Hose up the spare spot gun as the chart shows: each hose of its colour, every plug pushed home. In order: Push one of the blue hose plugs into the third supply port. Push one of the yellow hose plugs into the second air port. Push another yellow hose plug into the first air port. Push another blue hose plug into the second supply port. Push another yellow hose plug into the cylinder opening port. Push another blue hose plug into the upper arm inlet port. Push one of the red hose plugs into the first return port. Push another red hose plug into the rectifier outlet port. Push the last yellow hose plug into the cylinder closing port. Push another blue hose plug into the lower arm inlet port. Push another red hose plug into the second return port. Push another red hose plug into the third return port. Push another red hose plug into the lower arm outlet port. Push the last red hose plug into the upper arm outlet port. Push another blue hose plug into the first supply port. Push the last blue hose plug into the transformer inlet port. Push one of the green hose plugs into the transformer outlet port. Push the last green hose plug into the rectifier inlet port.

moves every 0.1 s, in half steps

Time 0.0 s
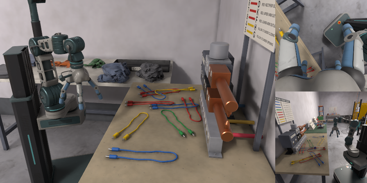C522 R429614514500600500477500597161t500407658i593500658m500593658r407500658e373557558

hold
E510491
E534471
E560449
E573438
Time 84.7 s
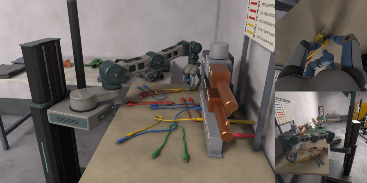C522 R582641614494600500510500400015t500484657i549500658m500518657r523500598e521588586

R499512503e496504502
R498508501e494494505
hold
R498506501498500501500t500498501
Rt500496502
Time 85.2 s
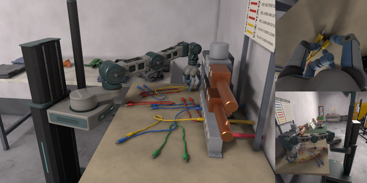C522 R582642614494600499510500400014t500486657i550500658m500518657r523500598e521588586

Rt500495502
Rt500498501
R499502498t500501500
Rt500503499
Rt500502500m500498500
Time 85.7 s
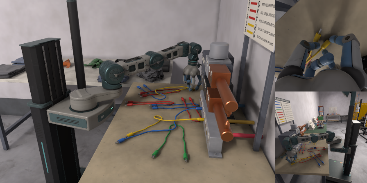C522 R582642614494600499510500400016t500483658i549500657m500518657r523500598e521587586

Rt500502500
Rt500502500
Rt500502500m500498500
Rt500502500
Rt500502500m500498500
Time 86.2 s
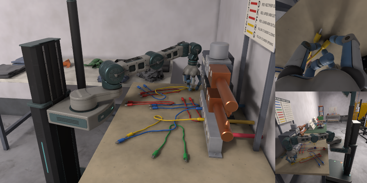C522 R582642614494600499510500400010t500486658i549500657m500516657r523500598e521587586

Rt500502500m500498500
Rt500503500m500498500
Rm500497499
Rt500503499m500497499
Rt500505498m500497499
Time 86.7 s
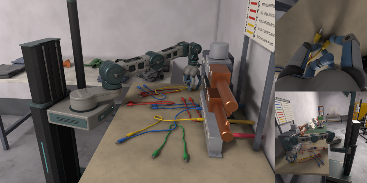C522 R582642614494600499510500400005t500489658i549500657m500513657r523500598e521587586

Rt500505497m500496498
hold
hold
R499502503503500492500t500504498e479496536
R498502501503500483500
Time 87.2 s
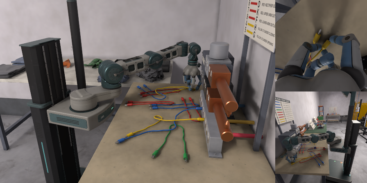C522 R583642614498600502510502400004t500490658i549500658m500513657r523500598e520587589

R493502503500500482500t500501500e455508554
R496500495498500486500e463510535
R496500495498500486500
R497500499500500485500t500502499
R501500502498500486500t500503498
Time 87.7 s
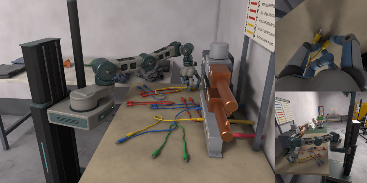C522 R582643614511599502510501400005t500489658i549500658m500513657r523500598e511593598

R500500500498500486500t500504498
R496502497500500487500t500504498e433502489
R492500497502500486500e425494480
R486498498503500488500
R493498499503500492500
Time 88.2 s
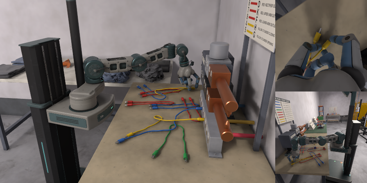C522 R581642614523597502510500400004t500490658i549500658m500513657r523500598e498593598

hold
hold
hold
hold
Re494490496
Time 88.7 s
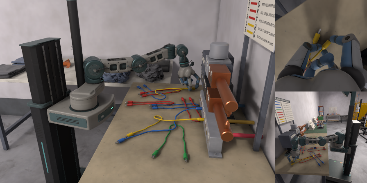C522 R582643614524597502510500400004t500490658i549500658m500513657r523500598e498595597

hold
hold
Rt500501500
hold
Rt500501499
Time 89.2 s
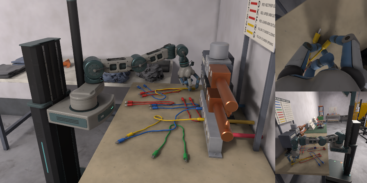C522 R582643614524597502510500400004t500490658i549500658m500513657r523500598e498594597

Rt500502498
Rt500503497
Rt500504497
hold
Rt500501501i498500500m500497500
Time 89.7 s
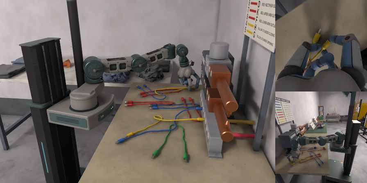C522 R582643614524597502510500400004t500490657i549500658m500512657r523500598e498594597

Ri492500502m500488495
Rt500501502
Rt500503501i491500502
Rt500505499i490500501
Rt500508496i488500500
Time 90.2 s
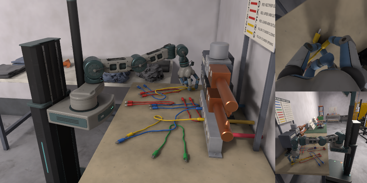C522 R582643614524597502510500400002t500488660i545500661m500509656r523500598e498594597

Rt500509493i488500499
Rt500507493
hold
hold
hold
